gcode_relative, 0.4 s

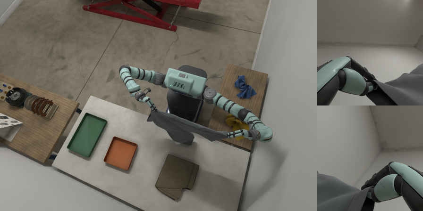R 495 -57 596, 45 84 -30, 16 26 95, 0, tips 13 34 105, 18 41 105, 3 38 105. L 496 376 594, 45 -84 -30, -16 26 -95, 0, tips 13 -37 104, 18 -42 105, 3 -36 104. Base. Camera 780 189 1580, -30 -22 -93, -37 92 -10

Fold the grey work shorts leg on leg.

T1 G91 G1 X-7.7 Y-29.3 Z-42.8 A-0.1 B0.9 C-1.1 S0.0
T2 G91 G1 X-7.9 Y-29.6 Z-41.6 A0.1 B1.1 C0.9 S0.0
